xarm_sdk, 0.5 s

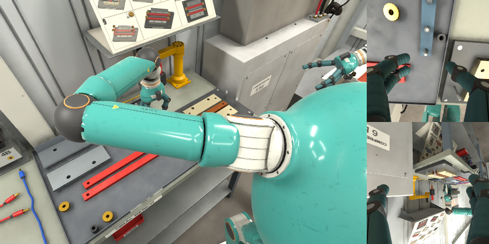R 398 -284 152, 26 79 -56, -95 31 0, 126, tips 0 -75 146, 12 74 147, -12 74 147. L 429 363 94, 0 0 -100, 39 -92 0, 58, tips 0 38 145, 12 -37 146, -12 -37 146. Base. Camera -146 431 683, 64 -20 -74, -29 -96 0
right.set_servo_cartesian([397.6, -283.6, 151.6, 180.0, 56.2, -108.2])
right.set_gripper_position(850)
right.move_thumb(0.0, -74.9, 145.6)
right.move_index(11.5, 73.7, 146.7)
right.move_middle(-11.5, 73.7, 146.7)
left.set_servo_cartesian([428.9, 363.4, 93.9, 179.9, 0.2, 23.2])
left.set_gripper_position(392)
left.move_thumb(0.0, 38.2, 145.4)
left.move_index(11.5, -36.8, 146.3)
left.move_middle(-11.5, -37.1, 146.2)
base.move(0.0, 0.0, 0.0)

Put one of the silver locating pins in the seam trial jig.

right.set_servo_cartesian([397.7, -283.7, 151.3, 179.7, 56.2, -108.4])
right.move_index(11.5, 73.6, 146.8)
right.move_middle(-11.5, 73.6, 146.8)
left.set_servo_cartesian([430.0, 368.1, 93.4, 180.0, 0.2, 22.4])
left.set_gripper_position(487)
left.move_thumb(0.0, 49.2, 148.4)
left.move_index(11.5, -47.8, 149.3)
left.move_middle(-11.5, -48.1, 149.2)
